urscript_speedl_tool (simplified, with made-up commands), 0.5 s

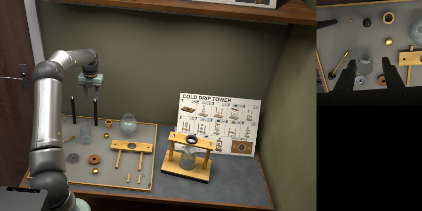R -257 885 1260, 1 100 0, 100 -1 -4, 42. Base. Camera 1910, 5 59 81, 100 -8 0

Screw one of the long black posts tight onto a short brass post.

speedl(in_tool([0.083, -0.179, 0.020, 0.00, 0.00, 0.00]), a=5)
rq_move(157)
set_base([0.000, 0.000, 0.000])
